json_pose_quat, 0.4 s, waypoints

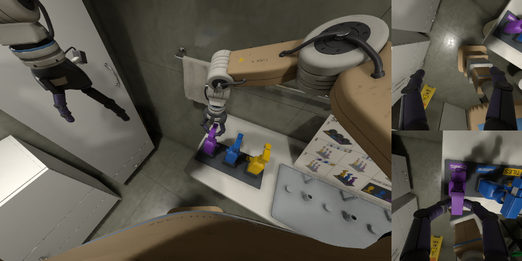R 441 -87 209, 1 0 -100, -44 -90 0, 17, tips 0 -16 145, 0 18 146. L 344 258 425, 0 0 -100, 0 -100 0, 126, tips 0 75 146, 0 -74 147. Base. Camera 92 -1 685, 61 -2 -79, -3 -100 0
{"right": {"position": [0.441, -0.087, 0.209], "rotation": [0.000, -0.974, 0.226, -0.004], "gripper": 0.017, "thumb": [0.000, -0.016, 0.145], "index": [0.000, 0.018, 0.146]}, "left": {"position": [0.344, 0.258, 0.425], "rotation": [0.000, -1.000, 0.000, 0.002], "gripper": 0.126, "thumb": [0.000, 0.075, 0.146], "index": [0.000, -0.074, 0.147]}, "base": [0.000, 0.000, 0.000]}

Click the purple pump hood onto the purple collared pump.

{"right": {"position": [0.441, -0.087, 0.215], "gripper": 0.002, "thumb": [0.000, 0.000, 0.139], "index": [0.000, -0.006, 0.135]}, "left": {"position": [0.343, 0.258, 0.426], "rotation": [0.000, -1.000, 0.000, 0.001]}}
